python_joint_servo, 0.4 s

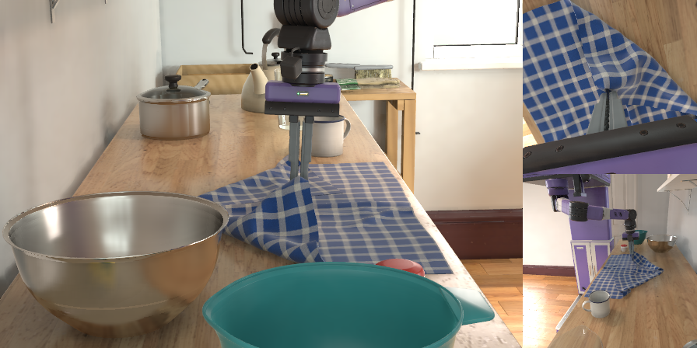R joints -38 83 -99 100 -99 78 -37, 345 524 91, -6 5 -100, 7 100 5, 3. Torso joints 544. Camera -946 603 424, 97 -2 -25, -2 -100 -2
arm.servo_j([-0.655, 1.447, -1.721, 1.750, -1.726, 1.368, -0.644])
arm.gripper.move(0.003)
torso.move(0.544)

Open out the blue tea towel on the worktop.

arm.servo_j([-0.692, 1.464, -1.663, 1.696, -1.688, 1.313, -0.963])
arm.gripper.move(0.005)
